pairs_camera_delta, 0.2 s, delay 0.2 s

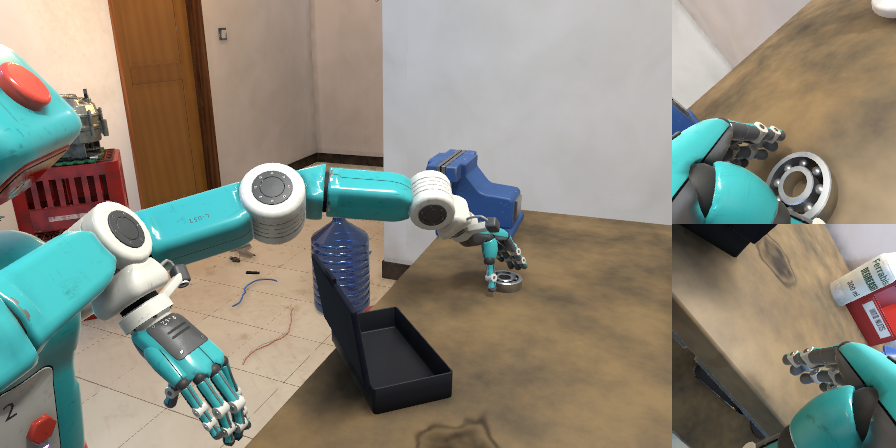R -113 161 472, 3 94 33, 89 12 -44, 63, tips 10 -8 81, 14 69 82, 3 70 83, -8 70 80, -19 69 68. L 239 71 768, 37 92 9, -72 35 -60, 63, tips 10 8 81, 14 -69 82, 3 -70 83, -8 -70 80, -19 -69 68. Camera 347, -4 -94 -33

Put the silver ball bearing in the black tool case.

R: position x=+0 y=+0 z=+0 rotation rx=+0.0 ry=+0.0 rz=-0.1 | L: position x=+1 y=+5 z=+1
